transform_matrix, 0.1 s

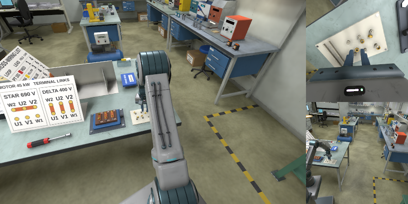R 584 -182 48, 0 0 -100, 58 81 0, 21. Base. Camera -5 107 723, 63 -38 -68, -51 -86 0
matrix: -0.813 0.582 0.003 0.584 0.582 0.813 -0.002 -0.182 -0.004 0.000 -1.000 0.048; gripper: 0.021
base: 0.000 0.000 0.000

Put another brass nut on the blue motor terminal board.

matrix: -0.822 0.569 0.004 0.584 0.569 0.822 0.000 -0.182 -0.003 0.002 -1.000 0.046; gripper: 0.020
